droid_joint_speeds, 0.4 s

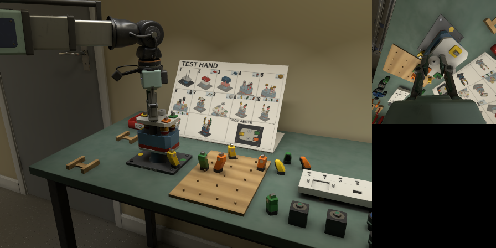R joints 35 86 72 72 0 -87 -166, 544 -342 167, -1 0 -100, 75 66 -1, 24. Torso joints 706. Base. Camera -176 -850 456, 82 45 -35, 47 -88 -2

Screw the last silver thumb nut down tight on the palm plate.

[0.00, 0.00, 0.000, 0.000, 0.00, 0.00, 0.45, 1.00, 0.000, 0.000, 0.000, 0.000]
